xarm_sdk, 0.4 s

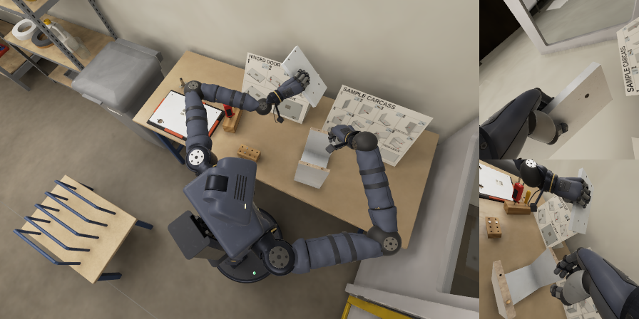R 543 -38 348, 0 -1 -100, 44 90 0, 20, tips 15 29 124, 21 64 125, 4 65 125, -13 66 122, -28 68 109. L 647 255 417, 93 33 -16, -36 70 -62, 9, tips 16 -32 124, 22 -58 125, 3 -55 126, -12 -53 122, -28 -53 109. Base. Camera 32 -226 1282, 17 38 -91, 78 -61 -11
right.set_servo_cartesian([542.9, -38.1, 348.0, -179.8, 0.3, 154.0])
right.set_gripper_position(178)
right.move_thumb(14.5, 29.5, 124.2)
right.move_index(21.1, 64.2, 125.1)
right.move_middle(4.0, 64.8, 125.5)
right.move_ring(-12.8, 65.8, 121.7)
right.move_little(-27.8, 67.5, 109.2)
left.set_servo_cartesian([647.2, 255.2, 416.9, -104.6, 50.1, -81.5])
left.set_gripper_position(80)
left.move_thumb(15.9, -32.4, 124.2)
left.move_index(21.7, -57.8, 125.2)
left.move_middle(3.0, -55.1, 125.7)
left.move_ring(-12.4, -52.5, 121.6)
left.move_little(-27.5, -53.2, 108.9)
base.move(0.0, 0.0, 0.0)

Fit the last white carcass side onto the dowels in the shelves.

right.set_servo_cartesian([542.2, -39.4, 348.2, -179.9, 0.4, 153.9])
right.set_gripper_position(179)
right.move_thumb(14.6, 29.1, 124.3)
right.move_index(21.1, 64.4, 125.1)
right.move_middle(4.0, 65.0, 125.6)
right.move_ring(-12.8, 65.7, 121.7)
right.move_little(-27.7, 67.7, 109.1)
left.set_servo_cartesian([630.2, 242.5, 423.9, -77.0, 56.5, -61.6])
left.set_gripper_position(0)
left.move_thumb(14.3, -77.6, 98.8)
left.move_index(19.0, -32.9, 112.3)
left.move_middle(5.0, -41.1, 118.7)
left.move_ring(-11.0, -43.6, 116.9)
base.move(-0.2, 0.0, 0.0)
